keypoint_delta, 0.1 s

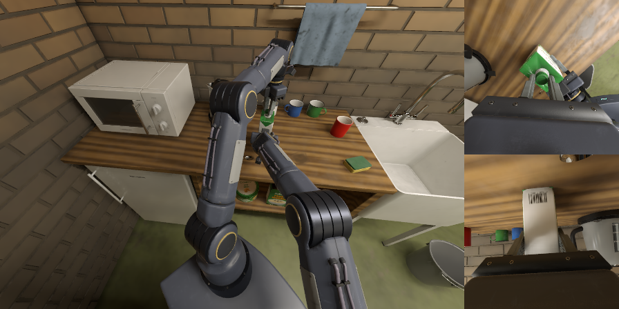R 154 530 594, 18 55 82, -98 0 21, 60. L 156 397 614, -1 100 0, 45 0 -89, 26. Camera 617, 0 75 67, 100 0 0

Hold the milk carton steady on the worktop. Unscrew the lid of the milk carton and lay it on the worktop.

R500500500493500501507500498 L485493501489501523512501476
